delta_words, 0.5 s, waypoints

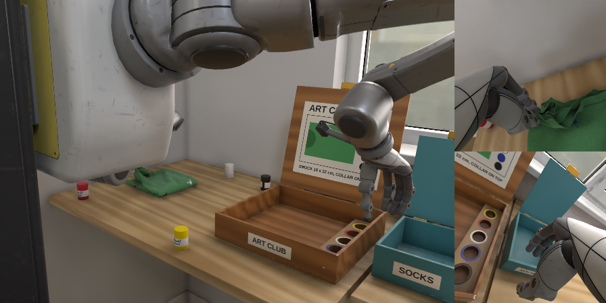R 308 298 729, 0 100 0, 82 0 57, 56, tips 13 15 134, 25 87 135, 6 87 135, -11 87 132. L -319 389 1328, 7 100 -1, 95 -7 -32, 0, tips 17 -39 135, 25 -54 136, 7 -54 137, -11 -52 132. Base. Camera 471, 1 25 97, 100 -2 0

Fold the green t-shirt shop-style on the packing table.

R right 0 open 1t500500500i500500500m500500500r500500500 L left 18 down 10 tipnear 3 ccw 11 tipright 9t502486495i498507498m499506497r500500500 B500500500
